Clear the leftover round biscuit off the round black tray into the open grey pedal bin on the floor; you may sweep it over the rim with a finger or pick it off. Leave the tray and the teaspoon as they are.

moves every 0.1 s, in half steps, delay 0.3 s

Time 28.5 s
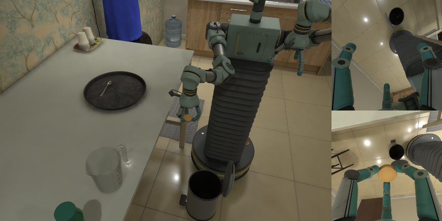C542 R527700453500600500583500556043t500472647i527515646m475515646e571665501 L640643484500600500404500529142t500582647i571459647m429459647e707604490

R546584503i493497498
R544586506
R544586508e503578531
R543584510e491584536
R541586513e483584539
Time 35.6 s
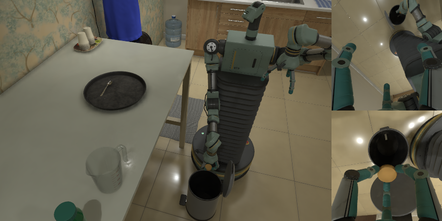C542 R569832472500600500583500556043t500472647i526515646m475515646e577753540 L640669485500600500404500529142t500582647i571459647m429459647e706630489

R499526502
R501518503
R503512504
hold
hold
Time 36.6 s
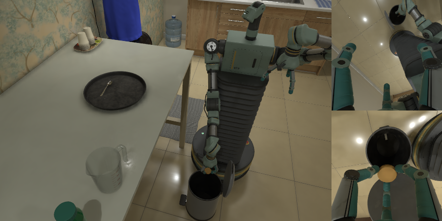C542 R569841472500600500583500556043t500472647i526515646m475515646e576749535 L640669485500600500404500529142t500582647i571459647m429459647e706630489

R500504504e496504495 L498506503e499510497
R500518504e496520495 L498520503e499524497
R500538504e496534495 L498538503e499542497
R498554503e495540488 L498554503e498556495
R499558502e493542484 L499560502e498560495
R499556502e494542485 L499558502e499558497
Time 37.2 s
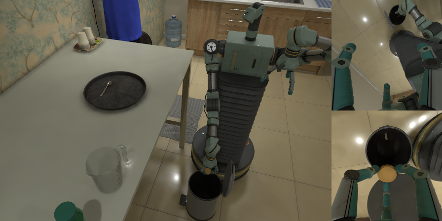C542 R569843472500600500583500556043t500472647i526515646m475515646e575750535 L640671485500600500404500529142t500582647i571459647m429459647e706631489

R499550502e496546491 L500552504e498554499
R499548502e498548495 L500548504e498554499
R501548503e498548495 L500550504e498554499
R500548504e498548495 L498550503e497554498
R498546503e497548496 L498548503e497552498
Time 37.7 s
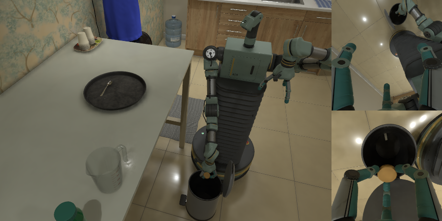C542 R569856472500600500583500556043t500472647i526515646m475515646e575760533 L640684485500600500404500529142t500582647i571459647m429459647e707643489

R499538502e501554503 L498540503e496548500
R499526502e502550508 L498526503e496536503
Re502530505
hold
R500496504
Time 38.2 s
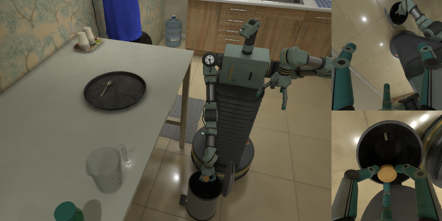C542 R569867472500600500583500556043t500472647i526515646m475515646e575774534 L640695485500600500404500529142t500582647i571459647m429459647e707656489

hold
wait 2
Rt500503499i496498499m503498499
Rt500501500i499500500m501500500
Rt500499500i501501500m499501500
Rt500497500i502501500m498501500
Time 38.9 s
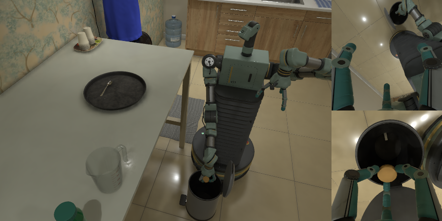C542 R569867472500600500583500556044t500471647i527516647m474515646e576776535 L640695485500600500404500529142t500582647i571459647m429459647e706656489

Rt500496500i503502500m497502500
Rt500492500i506503500m494503500
Rt500484500i513507500m487508500
Rt500481500i516509500m483509500
Ri512507500m487507500
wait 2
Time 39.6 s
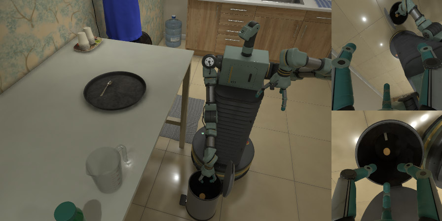C542 R569867472500600500583500556066t500459647i536521647m465520646e576776535 L640695485500600500404500529142t500582647i571459647m429459647e706657489

Rt500499500m499501500
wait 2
R499494502 L498496503
R499488502e497484494 L498490503e497492498
R499476502e497474494 L498478503e497480498
R501464503e497460494 L499464502e499468497
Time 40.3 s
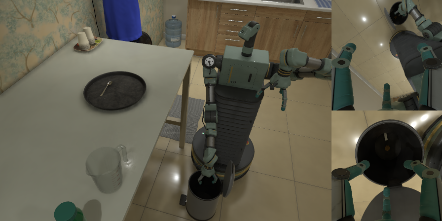C542 R569867472500600500583500556088t500448647i545526647m455526646e576776535 L640695485500600500404500529142t500582647i571459647m429459647e706657489

R500452504e497452496 L498452503e498458499
R500440504e500450500 L498442503e497448501
R498434503e501450503 L498436503e496442503
R498436503e500448500 L498438503e497446501
R498442503e499446497 L499444502e497448498
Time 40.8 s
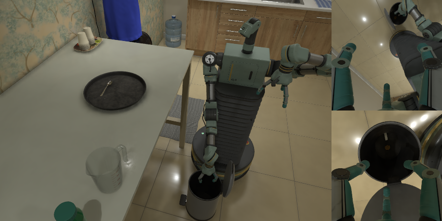C542 R569860472500600500583500556088t500448647i545526647m455526646e576770536 L640688485500600500404500529142t500582647i571459647m429459647e706649489

R500446504e498444495 L499446502e497450496
R501446503e498444495 L499446502e498450499
R501446503e497444494 L498448503e499450497
R501444503e497444494 L500446504e498450499
R498444503e497444496 L500446504e497450498
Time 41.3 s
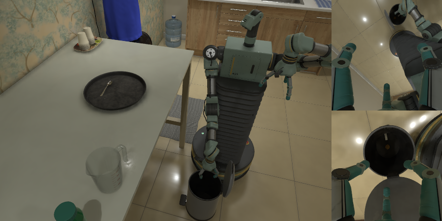C542 R569848472500600500583500556088t500448647i545526647m455526646e576759536 L640676485500600500404500529142t500582647i571459647m429459647e706637490

R498446503e497444494 L498446503e497450496
R498446503e498444495 L498446503e497450498
R501448503e498442492 L498450503e497452496
R499446502e498442492 L498448503e497450496
R501444503e497442494 L498446503e497448498
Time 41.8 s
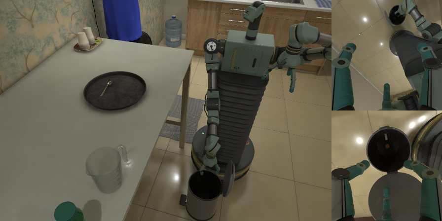C542 R569836472500600500583500556088t500448647i545526647m455526646e576748537 L640664485500600500404500529142t500582647i571459647m429459647e706626490

R501444503e497442494 L498446503e497448498
R500444504e497442494 L498446503e497450496
R498444503e497442494 L498446503e497448496
R498444503e497442494 L498446503e499448497
R498448503e496440491 L498448503e499450497
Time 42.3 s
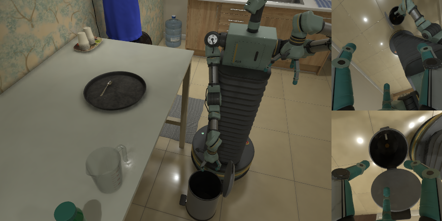C542 R569825472500600500583500556088t500448647i545526647m455526646e576737536 L640653485500600500404500529142t500582647i571459647m429459647e706615490

R498456503e494436485 L498456503e499456493
R498466503e494446483 L498468503e499468493
hold
hold
hold
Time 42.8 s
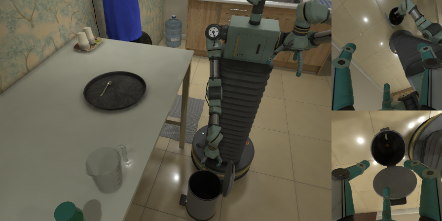C542 R569816472500600500583500556088t500448647i545526647m455526646e575725535 L640643485500600500404500529142t500582647i571459647m429459647e706605489

hold
hold
hold
hold
hold
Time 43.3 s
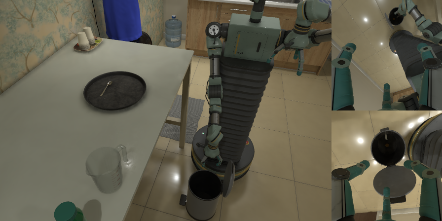C542 R569815472500600500583500556088t500448647i545526647m455526646e575724535 L640643485500600500404500529142t500582647i571459647m429459647e706604489

hold
hold
hold
hold
hold
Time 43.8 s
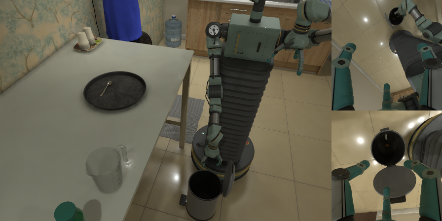C542 R569815472500600500583500556088t500448647i545526647m455526646e575724535 L640643485500600500404500529142t500582647i571459647m429459647e706604489

hold
hold
hold
hold
hold
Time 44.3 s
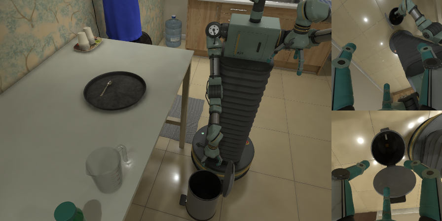C542 R569815472500600500583500556088t500448647i545526647m455526646e575724535 L640643485500600500404500529142t500582647i571459647m429459647e706604489

done
